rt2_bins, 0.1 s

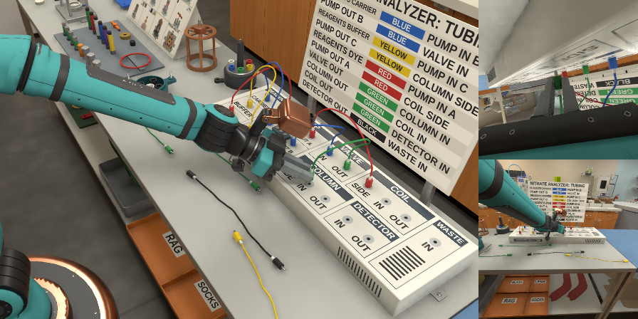R 690 -362 93, 61 -65 -44, 73 69 0, 14. Camera 105 -848 769, 48 59 -65, 78 -63 0

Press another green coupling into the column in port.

0 128 128 127 128 128 128 255
